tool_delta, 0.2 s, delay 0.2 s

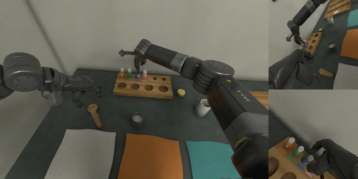R 25 487 616, 0 100 0, -6 0 100, 46, tips 15 16 124, 24 77 125, 6 77 126, -10 40 66, -22 39 59. L -170 382 283, 1 100 0, -72 0 -69, 45, tips 15 -18 124, 24 -77 125, 6 -78 125, -10 -40 66, -21 -39 59. Base. Head -11 46. Camera 591, 1 74 67, 100 -1 0

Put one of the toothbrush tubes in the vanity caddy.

R480457436500500491499t500500500i500500500m500500500r500500500l500500500 L501502510500500500503t500502500i500499500m500500501r500500501l500500501 B500500500
